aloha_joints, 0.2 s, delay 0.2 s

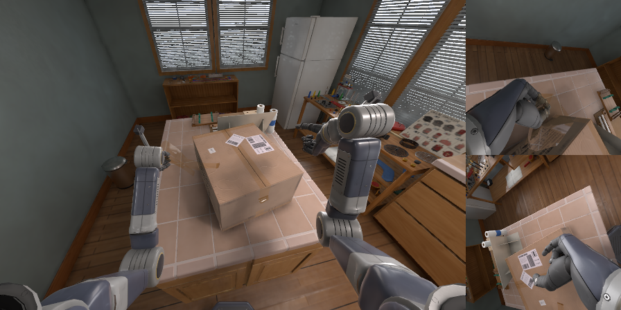R joints 18 54 -11 106 17 -116 138, 578 -244 1368, 84 44 -31, 1 -58 -82, 28, tips 15 17 124, 15 77 126, 6 43 74, -10 40 66, -21 39 59. L joints 12 34 -8 93 -11 -84 117, 637 296 1213, 82 -27 -50, 1 -87 50, 0, tips 16 -41 122, 21 -49 125, 4 -49 122, -12 -47 120, -28 -49 110. Torso joints 803. Base. Head 0 41. Camera 119 0 1672, 75 0 -66, 0 -100 0
[0.202, 0.602, -0.139, 1.632, -0.193, -1.471, 2.033, 0.00, 0.016, -0.041, 0.122, 0.021, -0.049, 0.125, 0.004, -0.049, 0.122, -0.012, -0.047, 0.120, -0.028, -0.049, 0.110, 0.321, 0.950, -0.195, 1.850, 0.294, -2.018, 2.414, 0.30, 0.015, 0.017, 0.124, 0.015, 0.077, 0.126, 0.006, 0.043, 0.074, -0.010, 0.040, 0.066, -0.021, 0.039, 0.059, 0.803, 0.000, 0.000, 0.000, 0.001, 0.721]

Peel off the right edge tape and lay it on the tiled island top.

[0.221, 0.640, -0.124, 1.585, -0.173, -1.456, 2.006, 0.00, 0.017, -0.073, 0.105, 0.017, -0.017, 0.105, 0.006, -0.036, 0.113, -0.012, -0.044, 0.118, -0.028, -0.049, 0.110, 0.321, 0.950, -0.195, 1.848, 0.294, -2.016, 2.414, 0.30, 0.015, 0.016, 0.125, 0.015, 0.077, 0.126, 0.006, 0.043, 0.074, -0.010, 0.040, 0.066, -0.021, 0.039, 0.059, 0.803, 0.000, 0.000, 0.000, 0.001, 0.720]
